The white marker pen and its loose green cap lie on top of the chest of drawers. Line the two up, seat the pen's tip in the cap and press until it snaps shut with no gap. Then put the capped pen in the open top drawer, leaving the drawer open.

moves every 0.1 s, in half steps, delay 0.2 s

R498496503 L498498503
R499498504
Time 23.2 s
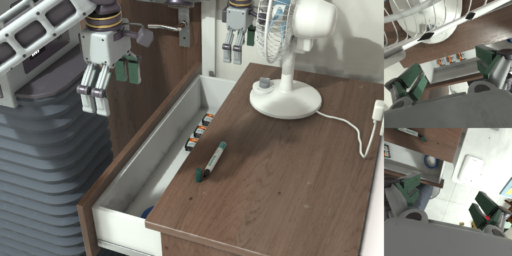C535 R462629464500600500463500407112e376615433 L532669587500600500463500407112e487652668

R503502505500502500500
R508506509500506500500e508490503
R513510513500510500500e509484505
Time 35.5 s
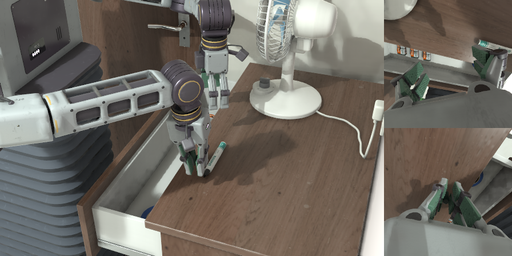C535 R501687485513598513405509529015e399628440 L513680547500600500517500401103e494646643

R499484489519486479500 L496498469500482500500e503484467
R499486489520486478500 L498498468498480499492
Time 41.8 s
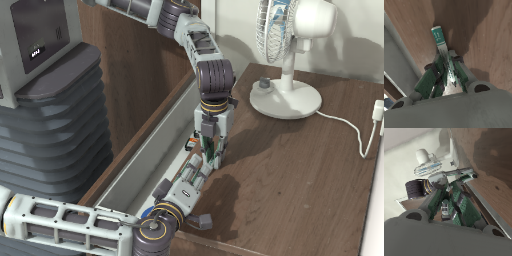C535 R501681472538500593447582521015e382662441 L512700507500600501593500462015e487649605

L498476503e501484496
L499472502
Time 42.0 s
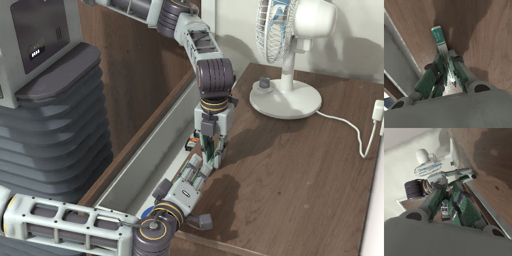C535 R501681472538500593447582521015e382662441 L511699507500600501593500462015e487648605

R501496506 L499468502
R501496508 L499468502
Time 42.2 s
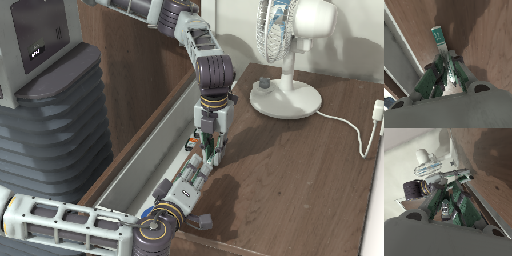C535 R501681472538500593447582521015e382662441 L511697507500600500593500462015e488647605

R503496510 L499466502
R503496512 L499466504
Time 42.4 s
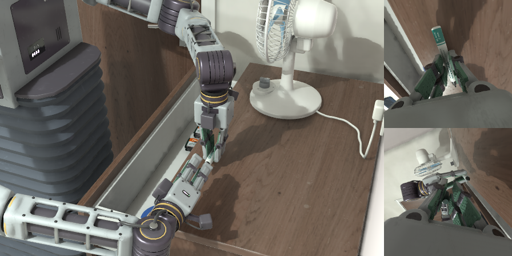C535 R501681472538500593447582521015e382662441 L511694507500600501593500462015e488645605

R503496515 L498464506
R504496518 L501464506
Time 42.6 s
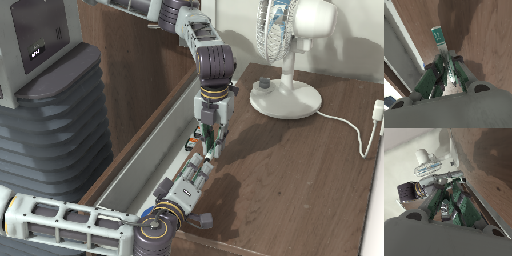C535 R502681473538500593447582521015e382662441 L512690507500600500593500462015e488644604

R505498519 L499466504
R505498519 L498468503
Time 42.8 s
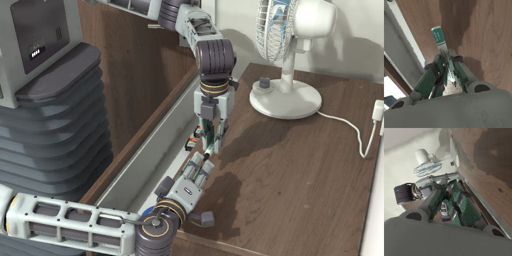C535 R502681474538500593447582521015e383663441 L511687507500600500593500462015e488643605

R504498518 L498470503
R504496518 L498472503
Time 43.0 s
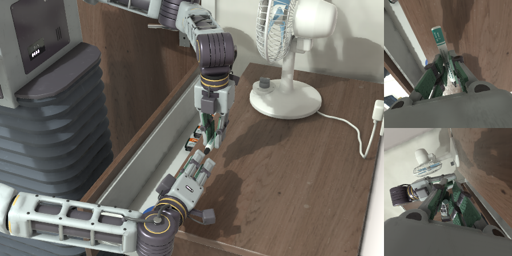C535 R503681476538500593447582521015e383663441 L512683507500600501593500462015e489641604

R503496515 L498476503
R503494512 L498478503
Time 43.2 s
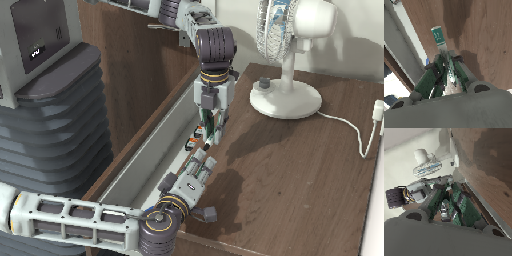C535 R504681478538500593447582521015e384663442 L512680507500600501593500462015e489639604

R501496511 L498484503
R501496508 L498490503
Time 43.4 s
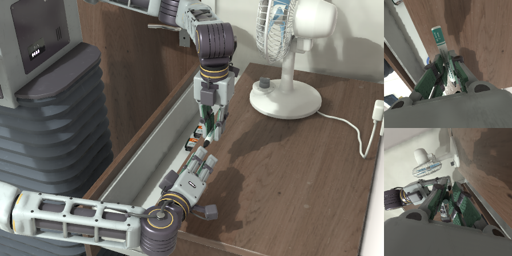C535 R504681479538500593447582521015e384664442 L511678507500600501593500462015e489639604

hold
hold
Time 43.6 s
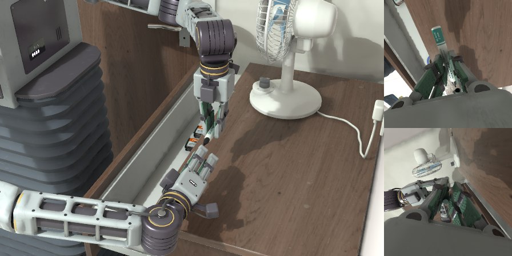C535 R505681480538500593447582521015e384664442 L511676507500600501593500462015e489638604

hold
R498496503
